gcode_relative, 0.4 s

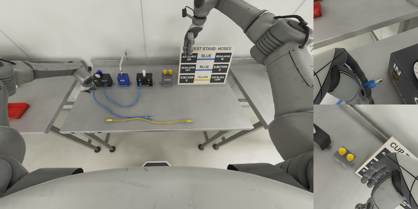R 726 -200 1166, -52 -2 -86, 86 4 -52, 43, tips 14 21 134, 25 80 135, 7 80 135, -11 81 131. L 714 482 881, 37 -23 -90, 0 -97 24, 1, tips 18 -39 122, 19 -63 122, 7 -49 68, -11 -46 60. Base. Camera 130 0 1508, 56 -1 -83, -2 -100 0

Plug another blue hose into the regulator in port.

T2 G91 G1 X23.5 Y-0.4 Z0.7 A-0.1 B1.0 C0.0 S0.0
T2 M100 (thumb) -0.3 -3.5 -2.0
T2 M100 (index) 1.2 2.6 -1.8
